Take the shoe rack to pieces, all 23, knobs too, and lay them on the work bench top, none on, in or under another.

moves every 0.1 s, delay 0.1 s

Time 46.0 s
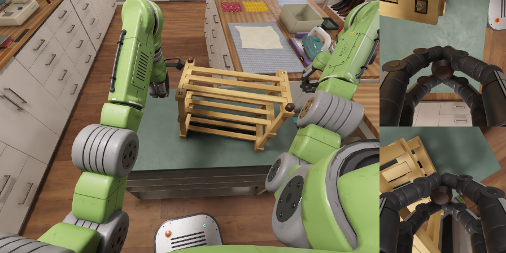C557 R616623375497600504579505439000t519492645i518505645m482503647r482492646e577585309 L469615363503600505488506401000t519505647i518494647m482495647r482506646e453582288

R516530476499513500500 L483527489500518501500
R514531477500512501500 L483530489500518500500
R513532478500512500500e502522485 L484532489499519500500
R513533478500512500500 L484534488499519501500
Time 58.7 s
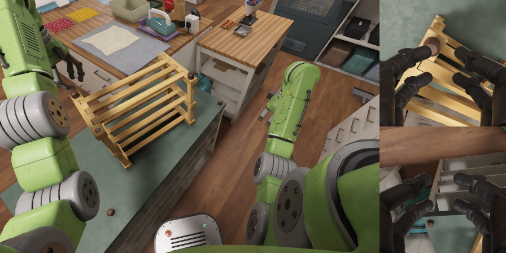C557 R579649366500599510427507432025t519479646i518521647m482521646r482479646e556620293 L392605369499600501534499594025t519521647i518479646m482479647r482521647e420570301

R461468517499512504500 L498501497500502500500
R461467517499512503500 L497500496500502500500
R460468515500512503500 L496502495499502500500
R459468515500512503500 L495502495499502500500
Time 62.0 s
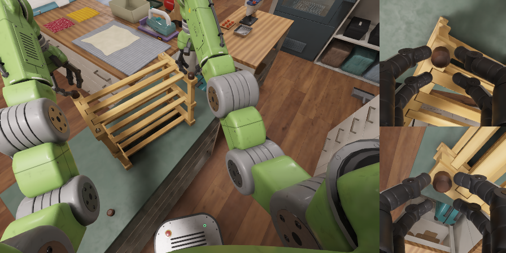C557 R499609391501600500407501536025t519479646i518521647m482521646r482479646e521574322 L389610366500600500540500592025t519521647i518479646m482479647r482521647e419572299

R501500498500556500500
R502500499501557500500
R502500499501553500500 L501500498
R502505498500533501500 L501505497
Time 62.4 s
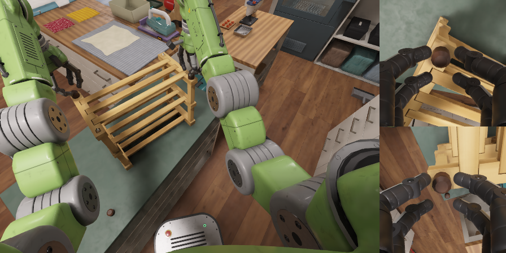C557 R499609392501600500471500596025t519479646i518521647m482521646r482479646e521575323 L389610366500600500540500592025t519521647i518479646m482479647r482521647e419572299

R501510497500512501500e501507499 L501510496
R501513497 L502513496
R501512498 L502512497
R502508498 L501508498
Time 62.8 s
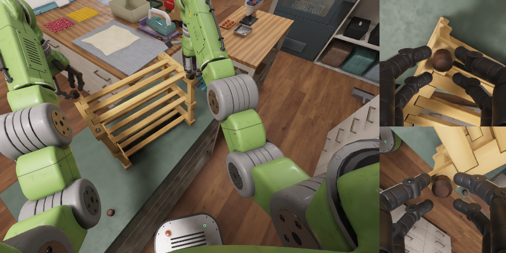C557 R499614391500600500482500598025t519479646i518521647m482521646r482479646e522578322 L390614365500600500540500592025t519521647i518479646m482479647r482521647e420577298

hold
L501499499
hold
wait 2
R501499499500498500500t500504500i500495500m500495500r500504500 L501499499500498500500t500495500i500504500m500505500r500495500
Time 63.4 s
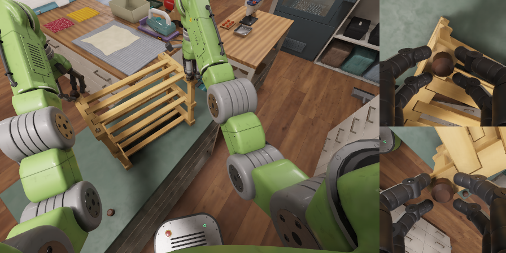C557 R499615391500600500481500598025t519479646i518521647m482521646r482479646e522579322 L390615365500600500540500592025t519521647i518479646m482479647r482521647e419578298

R501499498500496500500 L501499499500496500500
Rt500504500i500495500m500495500r500504500 Lt500495500i500504500m500505500r500495500
Rt500504500i500495500m500495500r500504500 Lt500495500i500505500m500505500r500495500
Rt500504500i500495500m500495500r500504500 Lt500495500m500505500r500495500
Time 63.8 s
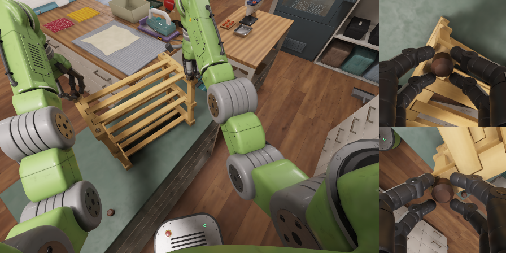C557 R499615391500600500478500598014t519485646i518515647m482515647r482484646e522579321 L389615366500600500537500593014t519514647i518484646m482485647r482515647e419578298

R502499499t500504500i500495500m500495500r500504500 L501499498t500495500i500505500m500505500r500495500
Rt500504500i500495500m500495500r500505500 Lt500495500i500505500m500506500r500494500
Rt500504500i500498500m500495500r500505500 Lt500495500i500505500m500506500r500494500
Rt500499500i500500499m500495500r500505500 Lt500500499i500505500m500503500r500494500
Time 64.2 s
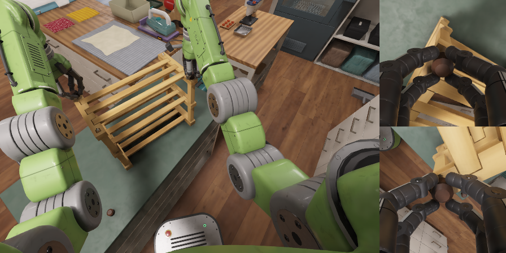C557 R499615391500600500478500598006t519489647i518511647m482509647r482489647e522579322 L389615366500600500537500593003t519509647i518489647m482490647r482510647e419578298

Ri500501500m500495500r500505500 Lt500499499i500501500m500502499r500498499
Rr500505500 Lt500495498i500505498m500507497r500494497
R501499498500496500500t500502500i500497499m500497499r500503499 L501499498500496500500t500491497i500510495m500512494r500489494
R501499498500477500500t500506498i500491497m500492496r500507496 L501499498500477500500t499490496i500513494m500514493r500486493
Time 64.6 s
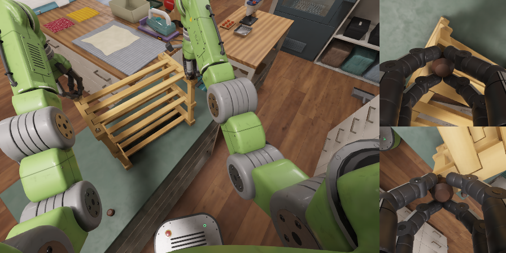C557 R499615391500600500476500597008t519488646i518512647m482507647r482493647e522579322 L389616365500600500535500594000t519506646i518491646m482493646r482507646e419578298

R501499498500457500500t500509497i500487495m500488494r500510494 L501499499500457500500
R501499498500447500500i500488495m500489494r500511495e500495501 L501498499500447500500e499502503
R501499498501444500500t499507497i500488494m500488494r500513494e499500502 L501498498500445500500e500499502
R501499498501444500500e499502502 L502498498500445500500e500500502
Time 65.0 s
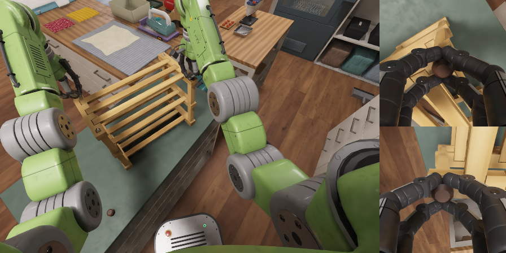C557 R499616391500600500418500558000t519492645i518508646m482504646r482493646e522578321 L389616365500600500466500594000t519505646i518493646m482494646r482506646e419580298

R502499498500444500500i500488495m500488494e499502502 L502498498500445500500e500500503
R502499498500445500500e498500504 L501498499500444501500e500499503
R502499499500445500500e501500503 L501498499500444501500e500499503
R502499498500444500500e500500503 L501498498500445500500e499499503
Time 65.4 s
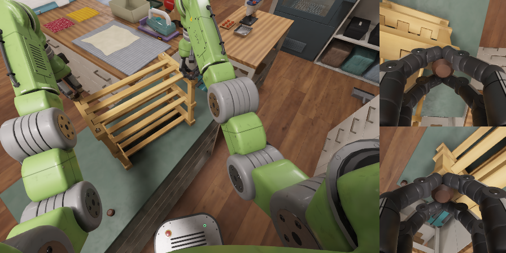C557 R499615391500600500404500470000t519492645i518507646m482504646r482493646e522578321 L389616365500600500405500530000t519505646i518493646m482494646r482506646e419579298

R502499498500444500500e500500504 L501498498500445500500e499499502
R501499498500444500500e498500503 L501498498500445500500e499499503
R501499498501445500500e499500504 L502498498500445500500e499499503
R501499498501445500500e499500502 L502498498500445500500e499500503
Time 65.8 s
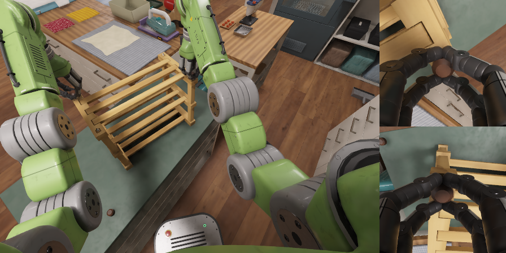C557 R499615391500600500447500415000t519492645i518507646m482504646r482493646e522578321 L389616365500600500408500461000t519505646i518493646m482494646r482506646e419579298

R502499498500444500500e500500502 L501498498500444500500e499500503
R502499498500444500500e499500502 L501499499500444500500e499500503
R502499499500445500500e500500503 L501499499500445500500e499500502
R501499498501444500500e499500504 L502499498500445500500e500500502
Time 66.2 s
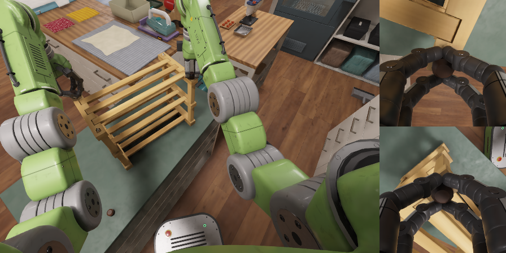C557 R499615391500600499536500407000t519492645i518507646m482504646r482493646e522577321 L389616366500600500475500403000t519505646i518493646m482494646r482506646e419579299

R501499498501444500500e499501502 L502498498500445500500e500500502
R501499498500444500500e499501501 L501498498500445500500e499500502
R502499498500445500500e499501503 L501499498500444500500e499500502
R502499499500445500500e501501503 L501499498500444500500e500500502
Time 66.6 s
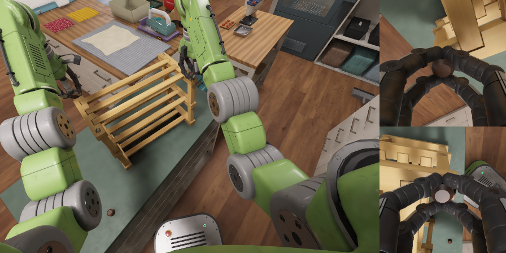C557 R499615391500600500588500453000t519492645i518507646m482504646r482493646e522578321 L389616365501600500545499411000t519505646i518493646m482494646r482506646e419579299

R501499499501444500500e500493501 L502498498500445501500
R501499498501444500500 L502499498500445501500
R501499498500448500500e500495501 L502499498501449500500
R501499498500467500500 L501499498501467500500
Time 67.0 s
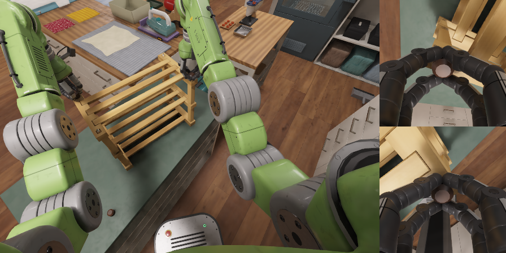C557 R499616391500600500595500531000t519492645i518507646m482504646r482493646e522575320 L389616365500600500595500469000t519504645i518494645m482494646r482506646e419581299

hold
L502498499500498500500t499495498i500507497m500510496r500490496
Lt499497499i500505498m500508497r500492497
hold
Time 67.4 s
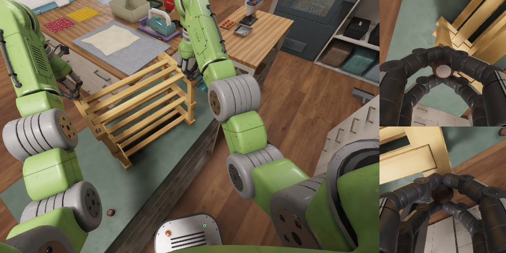C557 R499615391500600500592500540000t519492645i518507646m482504646r482493646e522575320 L390616365500600500598500480000t519504645i518494645m482494646r482506646e419581299

Lt499496498i500506497m500509496r500491496
hold
hold
L502498498
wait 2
R502499498500502500500i500489495 L502498498500502500500
R502499498500504500500t500502499i500495497m500494496r500507496 L502498498500504500500t499501500i500502499m500504498r500496498
Rt500494500i500505499m500506499r500496499 L502498498500503500500t499509501i500494501m500494500r500506500
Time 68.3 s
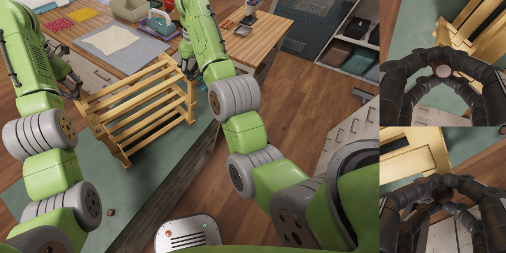C557 R499615391500600500593500538000t519492645i518507645m482505646r482493646e522575320 L390616365500600500597500477000t519504645i518493645m482494646r482506646e419580299

Rt500490501i500511501m500513500r500489500 Lt499514501i500488501m500488500r500512500
Rt499489502i500512502m500514501r500488501 Lt499514501i500488501m500487501r500513500
R501499498500504500500i500511502m500512502r500490502 L501498498500504500500t499511501m500491501r500511501
R501500498500522500500t500498501i500505501m500505501r500496501 L501499498500523500500m500497500
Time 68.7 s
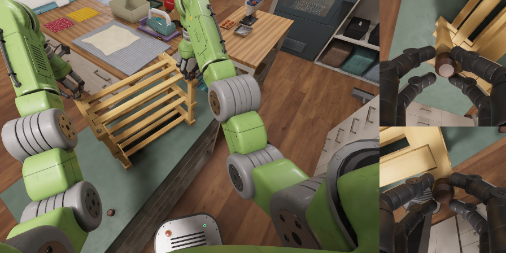C557 R499615391500600500594500535021t518481647i518518647m482518646r482482646e522575320 L390615365500600500597500474022t518520647i518482646m482482646r482519646e419580299

R501500499500542501500i500501500m500501500 L501499499500543500500t500501500i500499500m500499500r500501500
R501500499500553501500 L501500499500552500500t500498500r500498500
R502499499500555500500e499503503 L501499499500554500500e500497501
R501499498500555500500i500499500 L501499498500555500500
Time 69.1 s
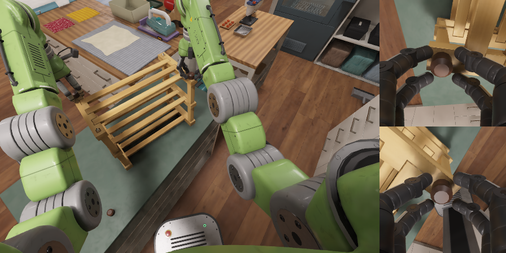C557 R499616391500600500594500466023t519481647i518520647m482519646r482481647e522579321 L390615365500600500557500418023t518520647i518481646m482481646r482520647e419578298

R501499498500555500500e499500502 L501499498500555500500e500498501
R501500498500554500500e499498502 L501499498500554500500e499501502
R501499498500554500500e500498502 L501499499500554500500e499502503
R501499498500555500500e499500502 L502500499500555500500e499502503
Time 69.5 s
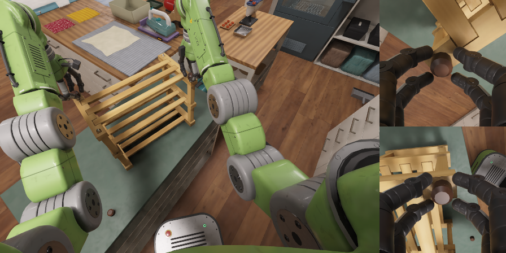C557 R499616391500600500532500405022t519481647i518519647m482519646r482481647e522579321 L390616365500600500470500404022t518519647i518481646m482481646r482519647e419578298

R501499499500555500500e499500503 L502499499500555500500e500502503
R501499499500555500500e499500503 L501499498500555500500e500502503
R501499498500555500500e500500503 L501499498500555500500e499502502
R501499498500555500500e500499502 L501498498500555500500e499502502
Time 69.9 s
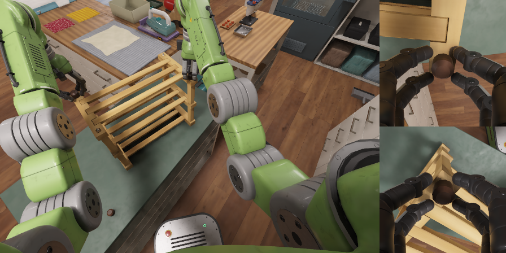C557 R499615391500600500453500412022t519481647i518519647m482519646r482481647e522578321 L390615365500600500410500456022t518519647i518481646m482481646r482519647e419578298

R501499498500554500500e500499502 L501498498500554500500e498501503
R501499499500555500500 L501499499500555500500e500492500
R501500499500555501500 L501499499500555500500e501492500
R502500498500554501500 L502499499500554500500e500498501
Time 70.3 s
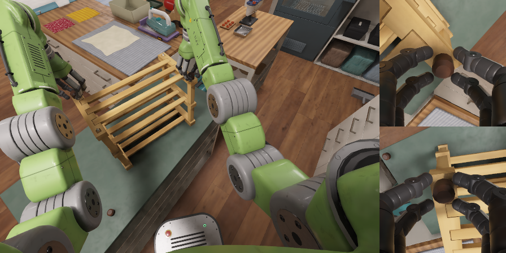C557 R499616391500600500407500463022t519481647i518519647m482519646r482481647e522580322 L390616365500600500403500525022t518519647i518481646m482481646r482519647e420577298

R502500498500554500500e500497501 L501500498500554500500e499503503
R501497499500555500500 L501498499501555500500e499501502
R500499498500555500500 L501499498501555500500e500500501
R501500498500555500500e499498502 L501500498500555500500e499501502
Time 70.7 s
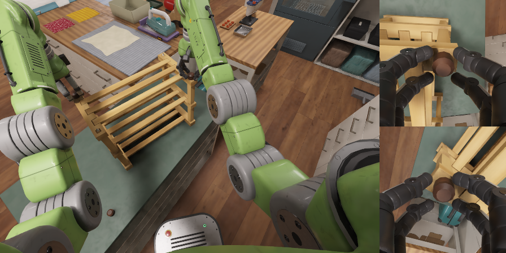C557 R499615391500600500409500542022t519481647i518519647m482519646r482481647e521580322 L390615365500600500451500587022t518519647i518481646m482481646r482519647e420576298

R501498499500554500500 L501498499500555500500e499500503
R502500498500555501500 L501499498500555500500
R502500498500555501500e500499501 L502500498500555500500e500500502
R502499499500555500500e500493500 L501498499501554500500e499503503
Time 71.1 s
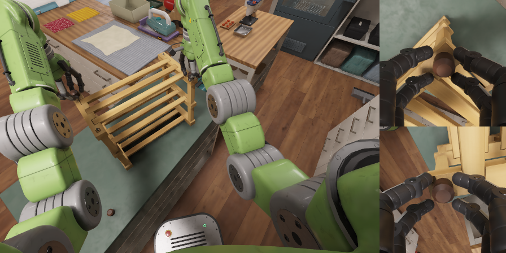C557 R499615391500600500467500595022t519481647i518519647m482519646r482481647e522580322 L390615365500600500529500596022t518519647i518481646m482481646r482519647e420576298

R501499498500555500500e499496501 L501499498501554500500e499503503
R501500498500555500500 L501499498500555500500e500500502
R501499498500551500500 L501499498500551500500
R501499499500532500500 L501499499500532500500
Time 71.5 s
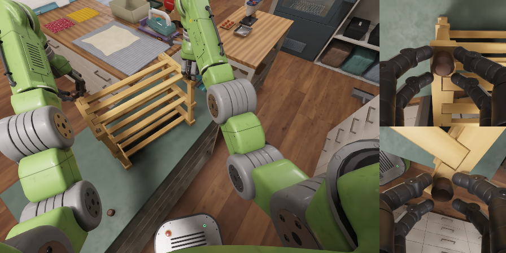C557 R499615391500600499544500590022t519481647i518519647m482519646r482481647e522580322 L390615365500600500588500547022t518519647i518481646m482481646r482519647e420575298

R501499499501512500500 L501499499501512500500
hold
hold
hold
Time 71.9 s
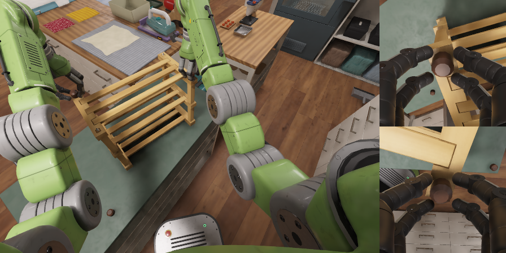C557 R499615391500600500554500584022t519481647i518519647m482519646r482481647e521581322 L390615365500600500593499537022t518519647i518481646m482481646r482519647e420575297

R501499498
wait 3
R501499498500498500500t500506499i500495500m500495500r500505500 L501499498500498500500t500495500i500505500m500504500r500495500
R501499498500496500500 L501500498500496500500
Rt500506500i500495500r500505500 Lt500495500i500505500m500504500r500495500
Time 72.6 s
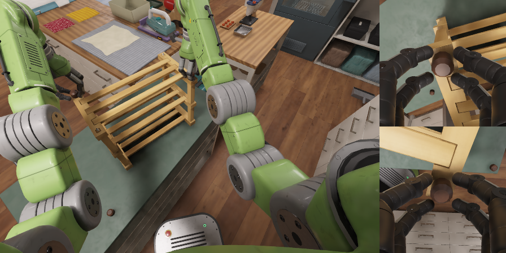C557 R499615391500600500552500586017t519484647i518517647m482517646r482483647e521580322 L390615365501600500592499540017t518517647i518483647m482483646r482517647e420575297

R502499498500498500500t500505500i500495500m500495500r500506500 L501499499t500495500i500505500m500504500r500495500
Rt500505500i500495500m500495500r500505500 Lt500495500i500505500m500504500r500495500
Rt500500499i500495500m500495500r500506500 Lt500495500i500505500m500504500r500495500
Rt500499500i500494500m500495500r500506500 Lt500501500i500505500m500505500r500494500
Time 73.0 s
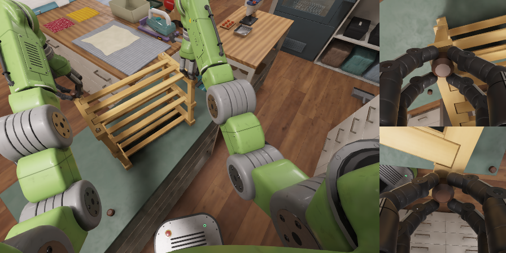C557 R499615391500600500550500587005t519490647i518511647m482511647r482490647e522580322 L390615365501600500591499541005t518510647i518489647m482488646r482510647e420575297

R501499499i500499500m500495500r500506500 Li500505500r500494500
Rm500495500r500500499 Li500506500m500505500
R501499498500497500500t500502499i500495498m500498499r500504498 L501499498500496500500m500505500r500498499
R501500498500478500500t500506498i500489496m500494497r500509496 L501499498500478500500t500498499i500503498m500501499r500496498
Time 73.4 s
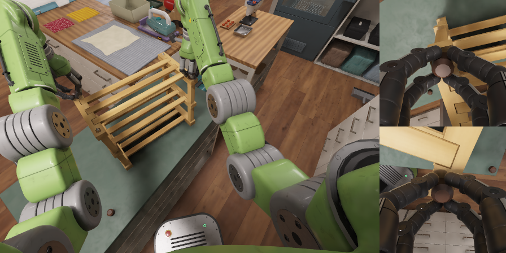C557 R499615391500600500549500587006t519488647i518510647m482507647r482491647e521580322 L390615365501600500591499541005t518513647i518492648m482491647r482508648e420576297

R501500498500458500500t500507497i500488495m500493496r500512495 L501499498500458500500t500494498i500508496m500505497r500491496
R501499498500448500500i500488495m500492496e501489499 L502499498500448500500t500491497i500512494m500510495r500486494
R502499498500446500500t499505498i500489495m500491496r500512495 L502498499500446501500t500491496i500514493m500513494r500485493
R502499498500446501500t499506497i500488494m500490495r500513494 L502498499500446501500
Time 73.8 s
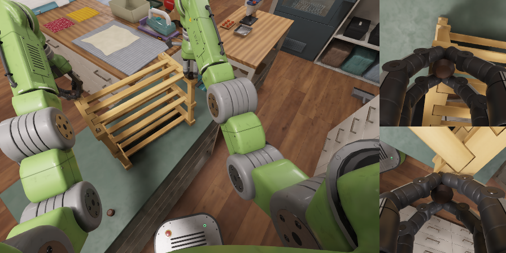C557 R499616391501600500481500598000t519492645i518506646m482506646r482493646e522577320 L390616365500600500542500591000t518508646i518495646m482493646r482505646e419580298

R502499498500446501500i500487494m500489495r500514494e500497502 L502498498500446500500t500493497r500486493
R502498498500446500500t500506497e499501504 L501498498500446500500e499497502
R502498498500446500500 L501498498500446500500
R501499498500446500500e499499502 L501498498500446500500
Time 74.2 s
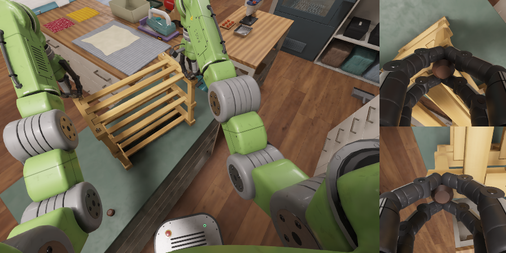C557 R499616391500600500422500563000t519492645i518506646m482506646r482494647e522576320 L390616365500600500474500597000t519508646i518496646m482493646r482504646e419581299

R501499498501446500500e499503504 L501498498500446500500e499497502
R501499498500446500500e499503503 L501498498500446500500
R502499498500446500500 L502498499500446500500
R502499499500446500500e500500504 L502499499500445500500e500495503
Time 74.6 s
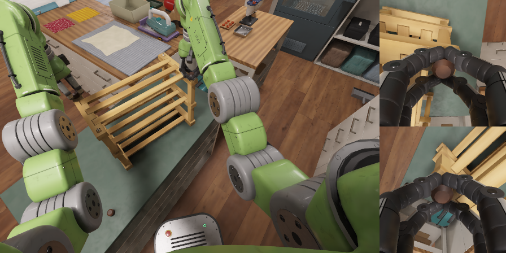C557 R499615391500600500401500489000t519493645i518506646m482506646r482494647e522575320 L390616365500600500413500549000t519508646i518496646m482493646r482504646e419581299

R502499499500446500500e499503504 L502498499500445500500e501492501
R502499498500446500500 L502498498500446500500
R502499498500446500500e500499502 L501498497500446500500e499499504
R501499498501446500500e499502504 L501498498500446500500e499496502
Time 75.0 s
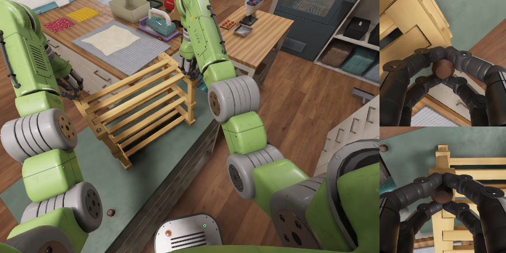C557 R499616391500600500438500421000t519493645i518506646m482506646r482494647e522576320 L390616365500600500404500472000t519508646i518496646m482493646r482504646e419580298

R501499498501445500500e499501502 L501498498500446500500
R501499498500445500500e499500502 L502498498500446500500e499500504
R502499498500446500500e499501504 L502499499500445500500e499498503
R502499499500446500500e500502503 L502498499500445500500e499497503
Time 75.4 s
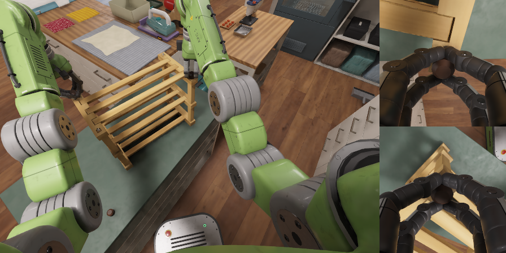C557 R499615391500600500523500403000t519493645i518506646m482506646r482494647e522576321 L390616365500600500462500407000t519508646i518496646m482493646r482504646e419580298

R501499498500446500500e499502503 L501499498500446500500e499499503
R501499498500446500500e499501504 L501498498500446500500e499499502
R501499498501445500500 L501498498500446500500e499501503
R502499498501445500500e500498502 L502498498500446500500e499501503
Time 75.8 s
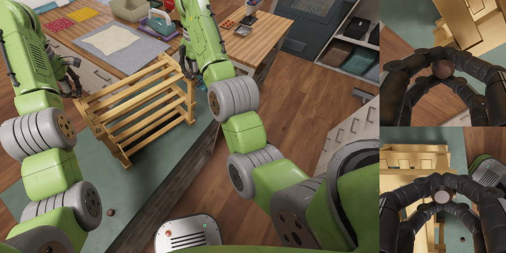C557 R499615391500600500586500449000t519493645i518506646m482506646r482494647e522576321 L389616365500600499540499408000t519508646i518496646m482493646r482504646e419579299

R501499498500446500500e500502502 L502499498501445500500e499501502
R501499499500446500500 L502499498501446500500
R501499499500450500500e500495500 L501498498500450500500
R501499498500468500500 L501498499500468500500
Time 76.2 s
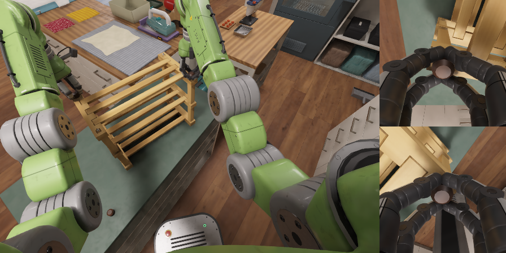C557 R499615391500600500597500524000t519493645i518506646m482506646r482494647e522575320 L390616365500600500593500463000t519508646i518496646m482493646r482504646e419580299

L501498499500488500500
R502499498500498501500
hold
hold
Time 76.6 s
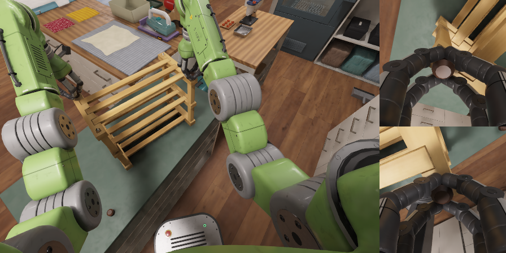C557 R499615391500600500594500534000t519493645i518506646m482506646r482494647e522575320 L390616365500600499596499473000t519508646i518496646m482493646r482504646e419580299

hold
hold
L502498498
L502497498
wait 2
